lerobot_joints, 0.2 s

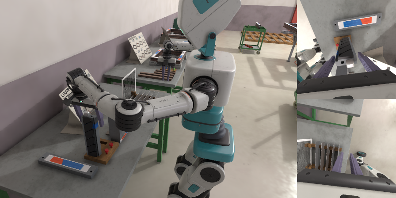R joints 98 91 -92 118 -88 95 -64, 340 -433 185, 0 0 -100, -100 -1 0, 26. L joints 91 50 -82 78 100 -92 -61, 535 282 216, 0 -23 -97, 100 0 0, 95. Torso joints 353. Base. Camera 47 966 772, 26 -84 -47, -95 -30 2
{"right_j1.pos": 97.6, "right_j2.pos": 90.9, "right_j3.pos": -92.3, "right_j4.pos": 117.9, "right_j5.pos": -87.7, "right_j6.pos": 94.7, "right_j7.pos": -63.6, "right_grip.pos": 20, "left_j1.pos": 90.6, "left_j2.pos": 50.0, "left_j3.pos": -81.5, "left_j4.pos": 78.5, "left_j5.pos": 100.4, "left_j6.pos": -92.2, "left_j7.pos": -60.5, "left_grip.pos": 74, "t1.pos": 352.6, "forward.pos": 0.0, "left.pos": 0.0, "turn_left.pos": 0.0}

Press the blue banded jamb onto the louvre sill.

{"right_j1.pos": 97.5, "right_j2.pos": 90.9, "right_j3.pos": -92.3, "right_j4.pos": 117.9, "right_j5.pos": -87.7, "right_j6.pos": 94.7, "right_j7.pos": -63.6, "right_grip.pos": 20, "left_j1.pos": 90.3, "left_j2.pos": 50.5, "left_j3.pos": -81.2, "left_j4.pos": 77.6, "left_j5.pos": 100.7, "left_j6.pos": -92.5, "left_j7.pos": -61.9, "left_grip.pos": 74, "t1.pos": 352.6, "forward.pos": 0.1, "left.pos": 0.0, "turn_left.pos": 0.0}
